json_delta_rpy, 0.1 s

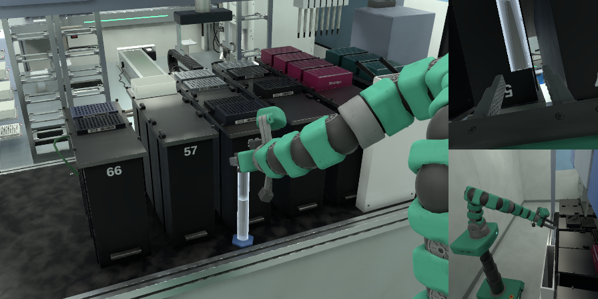R 651 49 1163, 89 0 -45, 1 100 0, 56. Camera -265 480 1697, 83 -34 -45, -38 -92 -1

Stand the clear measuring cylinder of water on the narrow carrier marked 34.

{"arm": {"position": {"x": 1.9, "y": -0.4, "z": -15.8}}}
